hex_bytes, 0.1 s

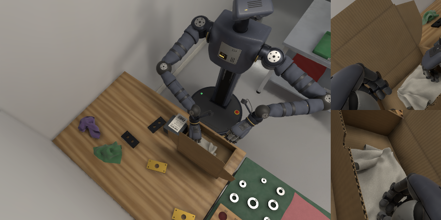R 135 1369 468, -2 100 -3, 11 -3 -99, 6, tips 16 39 122, 21 61 124, 4 59 124, -13 58 121, -28 60 109. L 306 1193 426, -24 97 -7, 78 24 57, 25, tips 15 -27 125, 21 -67 126, 4 -67 125, -12 -67 121, -28 -69 109. Base. Camera 1386, -4 89 44, 100 5 0

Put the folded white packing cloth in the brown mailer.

7FA80080F800800800FCC8058108008007ED8028007F17FF8007EA8007FF7E7800800800800800800800BE4800800800800800800800800800800800800800800800800800800
